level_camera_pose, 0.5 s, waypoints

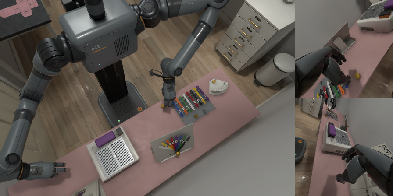R -416 881 -3, 1 100 0, 100 -1 -3, 52, tips 17 12 124, 27 81 125, 6 81 125, -13 40 66. L 132 913 369, 0 100 0, -19 0 98, 50, tips 17 -14 123, 27 -80 125, 6 -80 125, -13 -40 67. Base. Camera 1043, 3 92 38, 100 -3 0
R396720249501600500600499497052t500500500i500500500m500500500r500500500 L533728342500600500481500598050t500500500i500500500m500500500r500500500 B500500500

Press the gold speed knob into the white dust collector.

R396731249 L533740342500600500481500598050i500499500r500500501
